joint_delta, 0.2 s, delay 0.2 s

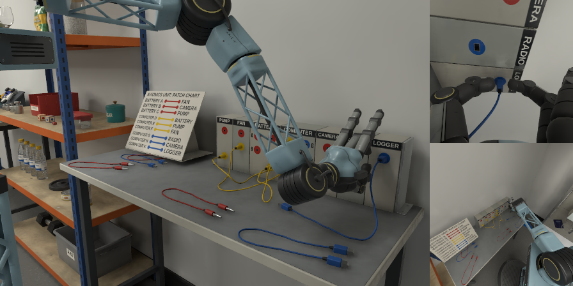R joints 54 93 -30 73 -15 -86 30, 490 -826 150, 83 -56 3, 1 6 100, 22, tips 0 -23 158, 30 122 159, 0 21 160, -30 124 158. Torso joints 790. Base. Camera -469 -713 412, 92 31 -24, 32 -95 -1

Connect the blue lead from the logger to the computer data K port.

R498493499545497461492499t500499499i500503497m500500500r500501499 B500500500
